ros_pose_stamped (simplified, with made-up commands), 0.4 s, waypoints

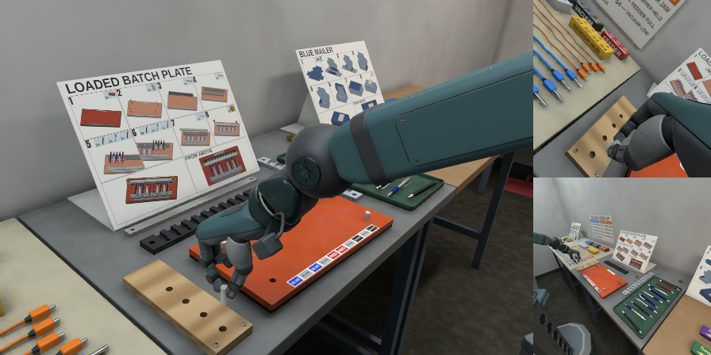R 288 -332 88, 0 0 -100, 53 -85 0, 0, tips 15 37 124, 16 57 125, 7 44 64. Base. Camera 436 96 460, -39 -82 -42, -91 41 5
pose: {position: {x: 0.2877, y: -0.3315, z: 0.0879}, orientation: {x: 0.961, y: 0.277, z: 0.001, w: 0.001}}
gripper: {position: 0.0000}
thumb: {thumb_x: 0.0150, thumb_y: 0.0371, thumb_z: 0.1237}
index: {index_x: 0.0160, index_y: 0.0568, index_z: 0.1249}
middle: {middle_x: 0.0066, middle_y: 0.0442, middle_z: 0.0643}
base: {forward: 0.0000, left: 0.0000, turn_left: 0.000}

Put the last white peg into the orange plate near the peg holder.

pose: {position: {x: 0.2201, y: -0.3738, z: 0.1021}, orientation: {x: 0.983, y: 0.184, z: 0.002, w: -0.001}}
thumb: {thumb_x: 0.0159, thumb_y: 0.0469, thumb_z: 0.1207}
index: {index_x: 0.0174, index_y: 0.0460, index_z: 0.1210}
middle: {middle_x: 0.0066, middle_y: 0.0449, middle_z: 0.0635}
